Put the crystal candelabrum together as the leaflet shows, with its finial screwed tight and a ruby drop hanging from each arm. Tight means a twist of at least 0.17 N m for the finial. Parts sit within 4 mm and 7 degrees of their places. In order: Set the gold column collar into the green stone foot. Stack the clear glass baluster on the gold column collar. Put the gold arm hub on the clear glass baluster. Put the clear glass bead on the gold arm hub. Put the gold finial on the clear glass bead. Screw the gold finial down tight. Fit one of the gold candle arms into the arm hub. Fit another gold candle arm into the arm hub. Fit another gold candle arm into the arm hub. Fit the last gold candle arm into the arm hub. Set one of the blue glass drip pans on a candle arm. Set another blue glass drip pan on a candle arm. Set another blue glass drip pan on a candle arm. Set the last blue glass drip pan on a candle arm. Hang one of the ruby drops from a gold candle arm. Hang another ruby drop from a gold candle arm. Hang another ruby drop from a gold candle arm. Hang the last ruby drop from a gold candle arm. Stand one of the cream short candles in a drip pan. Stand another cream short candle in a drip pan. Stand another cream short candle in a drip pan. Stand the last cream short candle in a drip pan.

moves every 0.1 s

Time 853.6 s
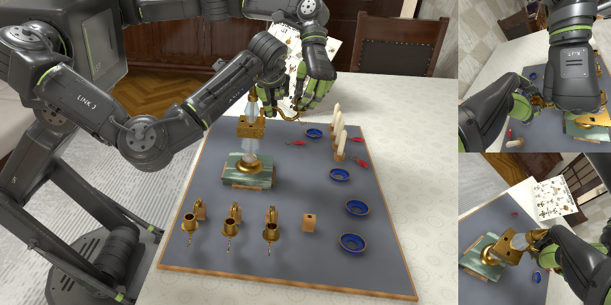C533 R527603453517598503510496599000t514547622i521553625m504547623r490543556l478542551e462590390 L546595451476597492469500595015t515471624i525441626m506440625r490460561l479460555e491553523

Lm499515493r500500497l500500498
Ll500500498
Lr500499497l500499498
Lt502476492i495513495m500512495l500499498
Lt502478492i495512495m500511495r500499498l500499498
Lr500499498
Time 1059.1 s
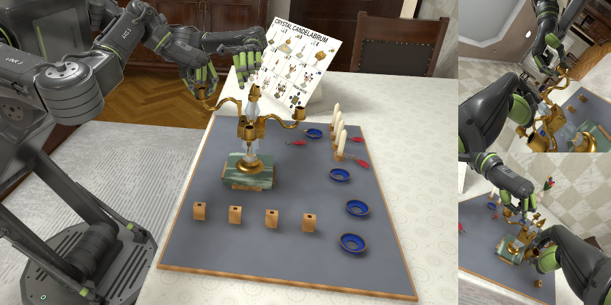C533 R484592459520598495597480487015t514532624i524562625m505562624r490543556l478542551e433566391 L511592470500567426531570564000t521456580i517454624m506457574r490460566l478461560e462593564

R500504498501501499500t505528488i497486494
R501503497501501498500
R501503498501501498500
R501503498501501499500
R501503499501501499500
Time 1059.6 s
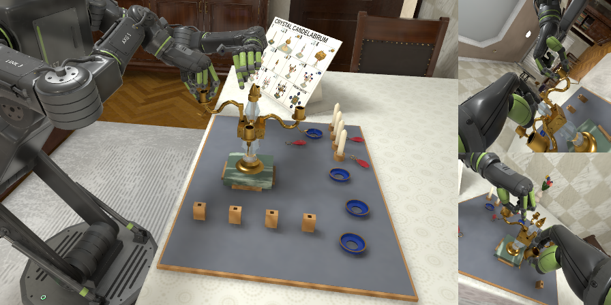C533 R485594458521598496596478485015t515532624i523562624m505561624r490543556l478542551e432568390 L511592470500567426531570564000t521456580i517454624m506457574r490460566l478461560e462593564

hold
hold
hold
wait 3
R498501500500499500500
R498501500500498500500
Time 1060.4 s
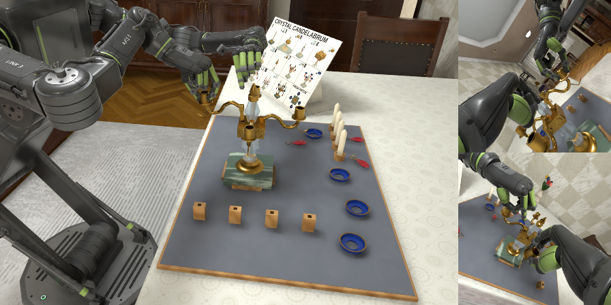C533 R486595458522598497596478485015t515532624i523562624m505561624r490543556l478542551e432568390 L511592470500567426531570564000t521456580i517454624m506457574r490460566l478461560e462593564

R499501499500498500500
R499501499500498500500
R499502499500498500500
R499502499500498500500
hold
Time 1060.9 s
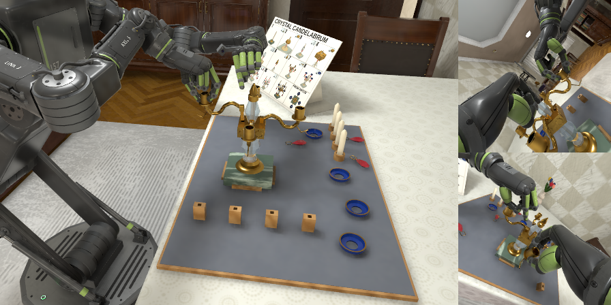C533 R486595458521598498597478489015t515532624i523562624m505561624r490543556l478542551e431569389 L511592470500567426531570564000t521456580i517454624m506457574r490460566l478461560e462593564

R499501500500499500500
hold
hold
R498500499
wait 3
R500500499 L498501498500499500500
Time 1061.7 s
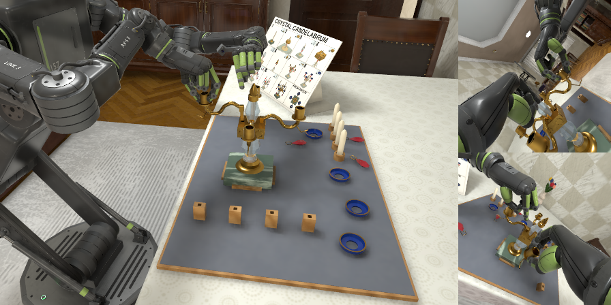C533 R486595458521598498597479489015t515532624i523562624m505561624r490543556l478542551e431569389 L511592470500567426531570564000t521456580i517454624m506457574r490460566l478461560e462593564

R500500499499500500500 L498501497500498500500
R500500499t502528489m501486493 L498502495501495501500e500496505
R500501499500500501500 L498503492501492502500
R500502499 L497502490501490502500
R500502499500499500500 L497503489501489502500
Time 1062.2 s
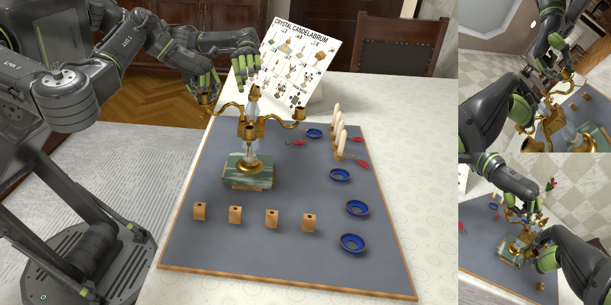C533 R486596458520598497597480490015t515531624i523562624m506561624r490543556l478542551e431568389 L510593467508569428520570569000t521456580i517454624m506457574r490460566l478461560e460594567

R500502499 L497502489501489502500
R500503499 L497503489501489502500
L498503490501489502500
Rt502529488m500488494 L498504490501489502500
L499505489501489502500e504485506
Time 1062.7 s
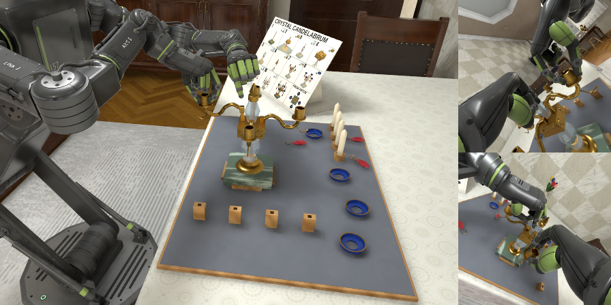C533 R486596458520598497597480490015t516531624i523562624m506561624r490543556l478542551e431569389 L510594461519571432502569572000t521456580i517454624m506457574r490460566l478461560e459592571

Re500493499 L499505489501490502500
L499506490501491502500
L499505492501492501500
L499504494500495501500
R499501500 L499502496
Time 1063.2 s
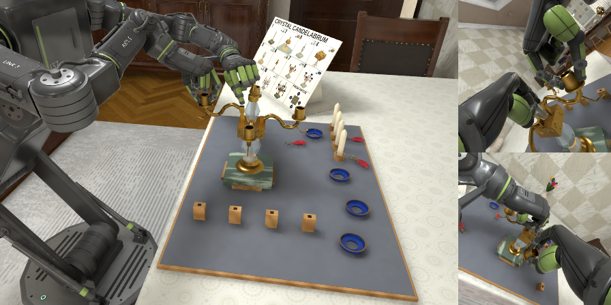C533 R486596458520598497597480490016t516531624i523562624m506561624r490543556l478542551e431568389 L510596457526572436490568572000t521456580i517454624m506457574r490460566l478461560e461584572

L499502498500499500500
hold
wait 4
L499501499
hold
L500501499
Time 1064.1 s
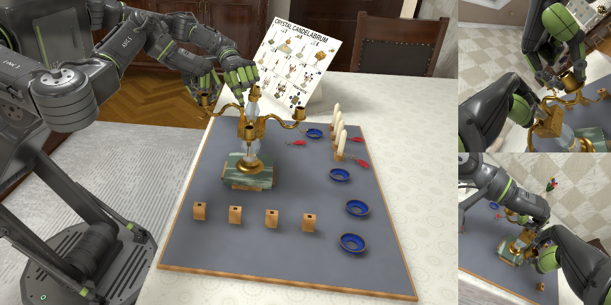C533 R486596458520598497597480490016t516531624i523562624m506561624r490543556l478542551e431568389 L510597457527572436490568572000t521456580i517454624m506457574r490460566l478461560e462583572

hold
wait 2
L499501500
L499502500
L499503500
R500501499
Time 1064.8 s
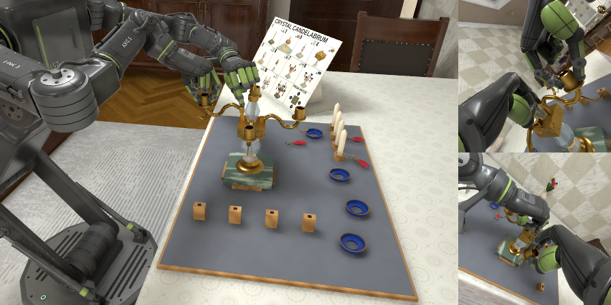C533 R486596458520598497597480490016t516531624i523562624m506561624r490543556l478542551e431568389 L510597457527572436490568572000t521456580i517454624m506457574r490460566l478461560e462584572

L500503500i500498501
R500500499500500500500
R501500500500500501500 L499503499
R501500500 L499504499
hold
